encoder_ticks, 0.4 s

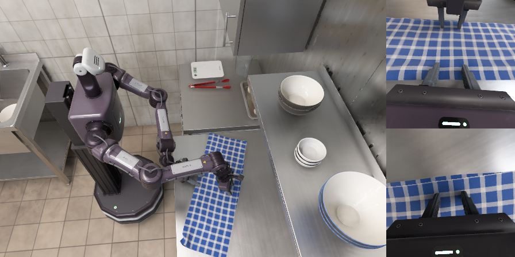R joints 86 40 -88 55 -70 -14 -57, 681 -368 866, 32 -12 -94, -35 -94 0, 44. L joints 71 -19 -100 64 -26 -58 -65, 525 -305 867, 78 -34 -52, -41 -91 0, 46. Torso joints 669. Camera 463 -913 2172, 3 59 -81, 100 -8 -2
3021,2506,1046,2676,1246,1893,1402,44,2857,1826,914,2781,1750,1388,1305,46,669

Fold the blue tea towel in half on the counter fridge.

3016,2502,1043,2666,1249,1897,1397,44,2854,1824,917,2774,1744,1393,1303,41,668
